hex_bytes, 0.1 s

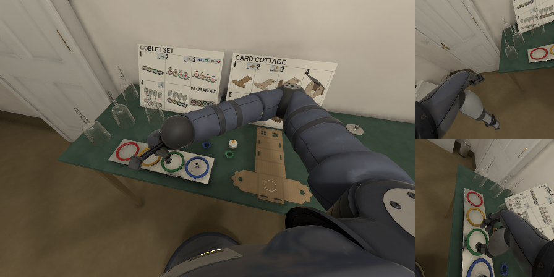R -151 445 278, -1 100 0, -73 -1 69, 36, tips 15 21 125, 24 72 126, 6 72 125, -10 41 66, -21 39 60. L -562 244 69, 0 100 0, 34 0 -94, 96, tips 15 12 123, 21 -106 124, 4 -106 125, -13 -107 122, -28 -104 102. Base. Head -20 51. Camera 558, 0 78 62, 100 0 0

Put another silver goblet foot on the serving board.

71678B8057FE7FF8ECA12800800800800800800800800800800800800800800800800800800800800800000800800800800800800800800800800800800800800800800800800800800
